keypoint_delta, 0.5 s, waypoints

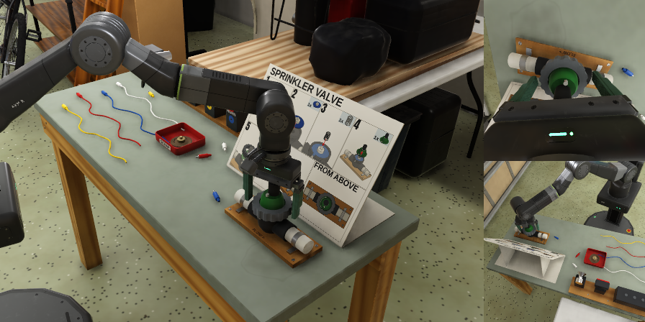R 67 689 880, 0 100 0, -84 0 54, 110. Camera 770, 0 55 84, 100 0 0

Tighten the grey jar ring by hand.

R502492500499501500499500500
